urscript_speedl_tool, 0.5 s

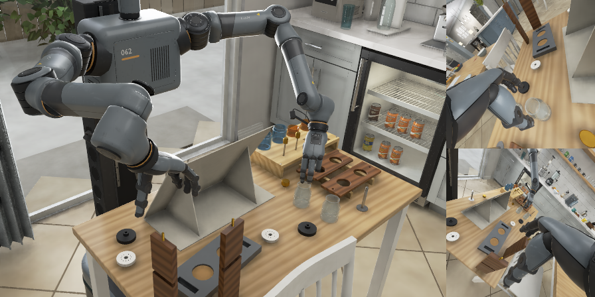R -105 554 735, 0 100 0, 65 0 76, 96, tips 17 -13 122, 29 106 123, 6 107 125, -18 107 121. L 302 803 1225, 1 100 0, 21 0 98, 70, tips 17 -3 123, 28 -90 125, 6 -90 124, -13 -40 67. Base. Camera 937, 2 51 86, 100 -3 0

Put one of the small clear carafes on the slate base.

speedl(in_tool([0.000, 0.000, 0.000, 0.00, 0.00, 0.00]), a=5) # right
rq_move(0) # right
set_thumb([0.000, 0.000, 0.000]) # right
set_index([0.000, 0.000, 0.000]) # right
set_middle([0.000, 0.000, 0.000]) # right
set_ring([0.000, 0.000, 0.000]) # right
speedl(in_tool([0.005, 0.001, 0.077, 0.00, 0.02, 0.00]), a=5) # left
rq_move(35) # left
set_thumb([0.000, 0.010, 0.000]) # left
set_index([0.002, -0.010, 0.000]) # left
set_middle([0.000, -0.011, 0.000]) # left
set_ring([0.000, 0.000, 0.000]) # left
set_base([0.000, 0.000, 0.000])
